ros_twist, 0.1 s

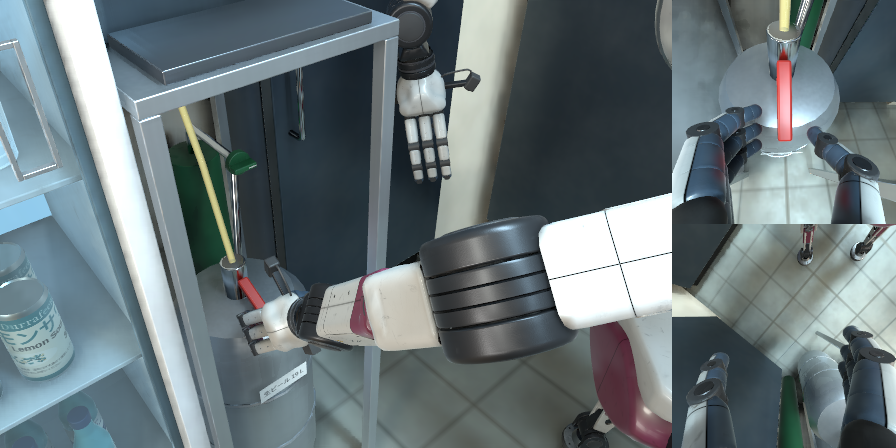R 543 -305 654, -23 0 -97, 0 100 0, 126, tips 0 -75 145, 23 74 147, 0 74 147, -23 74 147. L 787 -34 489, 47 -57 -67, -77 -64 0, 52, tips 0 37 146, 23 -34 147, 0 -34 147, -23 -34 147. Camera 622 586 1175, 8 -78 -62, -100 -9 -1

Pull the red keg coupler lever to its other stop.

right_twist: {linear: {x: 0.000, y: 0.000, z: 0.000}, angular: {x: 0.00, y: 0.00, z: 0.00}}
right_gripper: {position: 0.126}
right_thumb: {thumb_x: 0.000, thumb_y: 0.000, thumb_z: 0.000}
right_index: {index_x: 0.000, index_y: 0.000, index_z: 0.000}
right_middle: {middle_x: 0.000, middle_y: 0.000, middle_z: 0.000}
right_ring: {ring_x: 0.000, ring_y: 0.000, ring_z: 0.000}
left_twist: {linear: {x: 0.023, y: -0.032, z: -0.041}, angular: {x: 0.00, y: 0.00, z: 0.00}}
left_gripper: {position: 0.030}
left_thumb: {thumb_x: 0.000, thumb_y: -0.035, thumb_z: 0.000}
left_index: {index_x: 0.000, index_y: 0.034, index_z: 0.000}
left_middle: {middle_x: 0.000, middle_y: 0.034, middle_z: 0.000}
left_ring: {ring_x: 0.000, ring_y: 0.034, ring_z: 0.000}
